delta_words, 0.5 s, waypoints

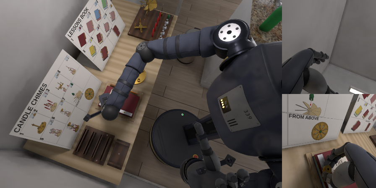R -150 846 260, 0 100 -1, -37 1 93, 14, tips 15 33 124, 23 60 124, 6 63 124, -10 42 56, -22 42 51. L 144 278 11, -30 -70 65, -11 70 70, 96, tips 15 12 123, 21 -106 124, 4 -106 125, -13 -107 122, -28 -104 102. Camera 898, 5 93 37, 100 -6 0

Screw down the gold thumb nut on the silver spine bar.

R right 2 down 1 cw 53 close 13t500505498i500498500m500497499r500500500l501499500 L left 1 away 1 tipaway 0
